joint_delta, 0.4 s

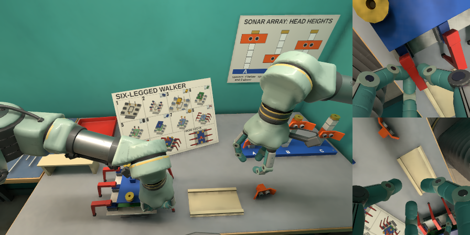R joints 101 65 -84 133 -118 121 98, 348 -289 225, 0 0 -100, -34 94 0, 31, tips 0 -23 147, 20 11 147, -20 12 147. L joints 92 9 -104 120 -129 91 78, 362 -33 87, 10 -6 -99, 98 -14 11, 7, tips 0 17 147, 9 -5 144, -4 -5 145. Torso joints 355. Base. Head -13 38. Camera 109 -22 602, 76 -18 -62, -23 -97 0

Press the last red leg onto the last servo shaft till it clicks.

R500500500500500500500499t500500500i500500500m500500500 L498501499500499499500502t500502500i502499500m498499500 B500500500 E500500
